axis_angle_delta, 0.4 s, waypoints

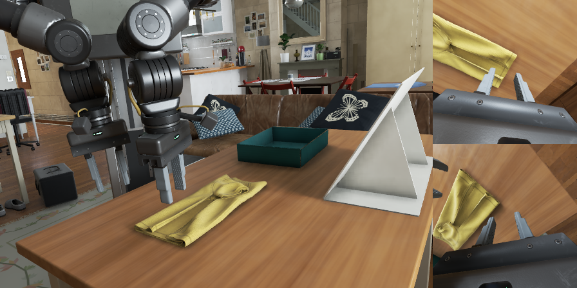R 445 -52 111, 6 11 -99, 7 -99 -11, 42. L 539 61 108, -10 4 -99, 79 -61 -10, 42. Base. Camera 1136 11 338, -94 22 -24, 25 96 -8

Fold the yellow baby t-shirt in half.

right position: 2.1 3.9 -4.6; rotation: 0.11 -0.14 0.98 29.3
left position: 1.5 -0.2 -4.8; rotation: 0.04 0.21 -0.98 12.7
